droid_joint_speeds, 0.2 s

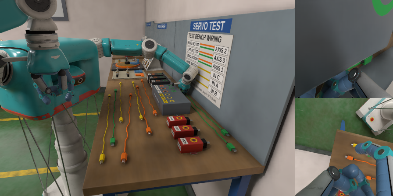R joints 79 76 -42 116 -70 111 153, 377 -302 1088, 0 0 -100, 0 100 0, 0, tips 0 26 79, 32 0 123, 0 32 123, 15 0 93. L joints 85 48 -120 46 96 -86 2, 516 552 843, -34 57 -75, -90 5 44, 0, tips 0 -25 80, 21 0 125, 0 -18 128, 15 0 95. Torso joints 405. Base. Camera 721 -563 1256, -35 85 -39, 93 38 0

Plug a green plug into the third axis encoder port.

[0.00, 0.00, 0.00, 0.00, 0.00, 0.00, 0.00, 1.00, 0.000, 0.000, 0.000, 0.000, 0.000, 0.000, 0.000, 0.000, 0.000, 0.000, 0.000, 0.000, -0.01, 0.01, 0.00, 0.01, -0.01, 0.01, 0.00, 1.00, 0.000, 0.000, 0.000, 0.000, 0.000, 0.000, 0.000, 0.000, 0.000, 0.000, 0.000, 0.000, 0.000, 0.000, 0.000, 0.00]
